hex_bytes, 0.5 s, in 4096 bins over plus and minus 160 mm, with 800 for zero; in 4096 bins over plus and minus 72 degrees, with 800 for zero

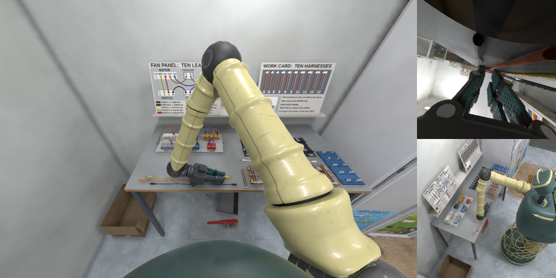R 62 609 417, 95 32 -1, 1 0 100, 16. Base. Head -18 40. Camera 639, 0 64 77, 100 0 0

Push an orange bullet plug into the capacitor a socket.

800800800800800800FFF800800800800800
